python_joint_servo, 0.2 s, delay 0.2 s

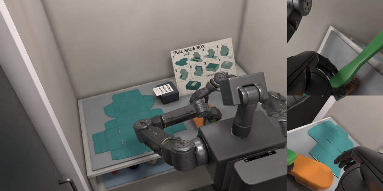R joints 59 35 -58 87 98 -70 -51, 527 -65 107, 0 16 -99, 0 99 16, 72, tips 12 -3 105, 18 82 105, 3 81 105, -11 82 102, -24 82 89. L joints 66 23 -82 118 51 -59 -3, 404 -91 96, 34 -4 -94, 4 100 -3, 23, tips 13 -25 104, 18 -60 105, 4 -60 104, -11 -58 101, -23 -58 92. Torso joints 730. Base. Camera -482 440 1203, 73 -13 -67, -26 -96 -9
right.servo_j([1.030, 0.603, -1.007, 1.518, 1.715, -1.214, -0.887])
right.gripper.move(0.072)
right.move_thumb(0.012, -0.003, 0.105)
right.move_index(0.018, 0.082, 0.105)
right.move_middle(0.003, 0.081, 0.105)
right.move_ring(-0.011, 0.082, 0.102)
right.move_little(-0.024, 0.082, 0.089)
left.servo_j([1.145, 0.404, -1.437, 2.061, 0.883, -1.029, -0.052])
left.gripper.move(0.023)
left.move_thumb(0.013, -0.025, 0.104)
left.move_index(0.018, -0.060, 0.105)
left.move_middle(0.004, -0.060, 0.104)
left.move_ring(-0.011, -0.058, 0.101)
left.move_little(-0.023, -0.058, 0.092)
torso.move(0.730)
base.move(0.000, 0.000, 0.000)

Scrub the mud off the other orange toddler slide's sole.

right.servo_j([1.041, 0.722, -1.030, 1.515, 1.822, -1.224, -0.993])
right.move_middle(0.003, 0.082, 0.105)
left.servo_j([1.167, 0.303, -1.455, 1.985, 0.868, -1.033, -0.019])
left.gripper.move(0.008)
left.move_thumb(0.016, -0.056, 0.090)
left.move_index(0.017, -0.041, 0.099)
left.move_middle(0.004, -0.054, 0.101)
left.move_ring(-0.011, -0.055, 0.101)
left.move_little(-0.023, -0.059, 0.092)
base.move(0.000, 0.000, 0.001)
